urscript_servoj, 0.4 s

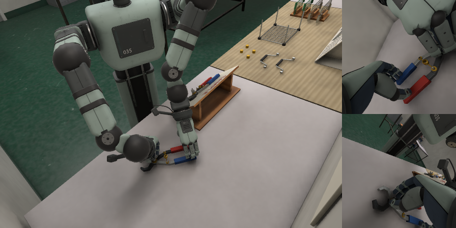R joints 109 1 8 65 -41 -72 -111, 479 -104 32, -1 1 -100, -87 49 1, 13, tips 11 23 105, 18 49 105, 3 48 106, -11 51 103. L joints 121 -4 37 106 36 19 6, 508 18 26, 0 1 -100, -99 13 0, 38, tips 13 -14 105, 18 -65 105, 3 -64 105, -10 -65 102. Torso joints 730. Base. Camera 966 -158 675, -69 21 -69, 39 92 -11
servoj([1.8950, 0.0241, 0.1320, 1.1322, -0.7195, -1.2598, -1.9391]) # right
rq_move(214) # right
set_thumb([0.011, 0.023, 0.105]) # right
set_index([0.018, 0.049, 0.105]) # right
set_middle([0.003, 0.048, 0.106]) # right
set_ring([-0.011, 0.051, 0.103]) # right
servoj([2.1114, -0.0703, 0.6536, 1.8416, 0.6211, 0.3323, 0.1117]) # left
rq_move(136) # left
set_thumb([0.013, -0.014, 0.105]) # left
set_index([0.018, -0.065, 0.105]) # left
set_middle([0.003, -0.064, 0.105]) # left
set_ring([-0.010, -0.065, 0.102]) # left
set_torso([0.730])
set_base([0.000, 0.000, 0.0000])

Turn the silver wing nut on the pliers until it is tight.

servoj([2.0979, 0.1775, 0.1306, 1.6148, -0.5239, -0.5812, -1.5298]) # right
rq_move(255) # right
set_thumb([0.014, 0.037, 0.101]) # right
set_index([0.017, 0.040, 0.103]) # right
set_middle([0.003, 0.046, 0.104]) # right
set_ring([-0.011, 0.048, 0.102]) # right
servoj([2.0903, -0.0781, 0.6445, 1.8349, 0.6195, 0.3388, 0.1110]) # left
rq_move(145) # left
set_thumb([0.014, -0.016, 0.105]) # left
set_index([0.017, -0.062, 0.105]) # left
set_middle([0.003, -0.065, 0.105]) # left
